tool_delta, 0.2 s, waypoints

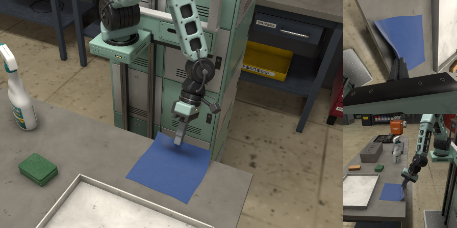R 63 772 764, -22 86 -46, -38 -51 -77, 2. Camera 1731, 3 66 75, 100 -5 0

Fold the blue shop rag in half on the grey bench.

R500524507519501499498
